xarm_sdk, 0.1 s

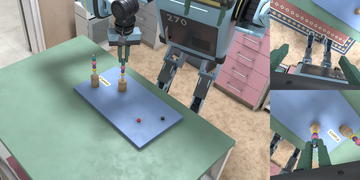R 435 -114 174, 0 0 -100, 65 -76 0, 13. L 281 104 354, 0 0 -100, 0 -100 0, 110. Base. Camera 1219 368 854, -65 -35 -67, -52 85 6
right.set_servo_cartesian([435.0, -114.3, 174.4, -179.8, 0.0, 40.4])
right.set_gripper_position(97)
left.set_servo_cartesian([280.6, 104.2, 354.2, 179.9, -0.1, 0.1])
left.set_gripper_position(850)
base.move(0.0, 0.0, 0.0)

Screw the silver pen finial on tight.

right.set_servo_cartesian([434.8, -114.3, 174.4, -179.8, 0.0, 17.8])
right.set_gripper_position(40)
base.move(0.0, -0.1, 0.0)
